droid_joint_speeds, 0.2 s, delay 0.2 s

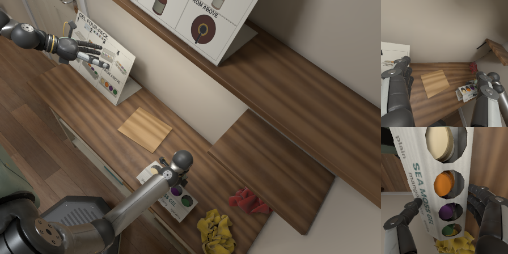R joints 10 0 2 91 -7 -111 2, 482 -249 70, -17 -4 -98, 98 3 -18, 92, tips 0 -56 145, 23 53 146, 0 54 146, -23 55 146. L joints 82 91 -93 138 -19 -17 -152, 530 236 410, 75 -47 -46, -28 -86 43, 126, tips 0 76 145, 23 -74 147, 0 -74 147, -23 -74 147. Torso joints 881. Base. Camera 214 -388 1105, 46 24 -86, 69 -70 17

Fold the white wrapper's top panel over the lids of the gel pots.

[-0.08, -0.01, 0.01, 0.11, -0.02, 0.04, -0.03, 0.39, 0.000, 0.000, 0.000, 0.000, 0.000, 0.000, 0.000, 0.000, 0.000, 0.000, 0.000, 0.000, 0.00, 0.00, 0.00, 0.00, 0.00, 0.00, 0.00, 0.00, 0.000, 0.000, 0.000, 0.000, 0.000, 0.000, 0.000, 0.000, 0.000, 0.000, 0.000, 0.000, 0.000, 0.000, 0.000, 0.00]
